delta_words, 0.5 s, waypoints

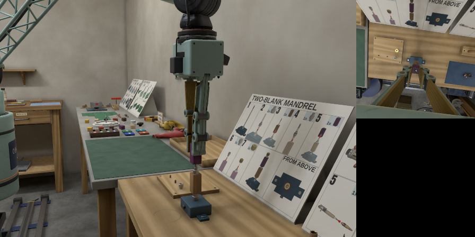R 43 175 730, 0 100 0, 33 0 -94, 21. Camera 346, 0 15 99, 100 0 0

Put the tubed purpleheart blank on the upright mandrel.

R down 5 tipaway 0 close 9
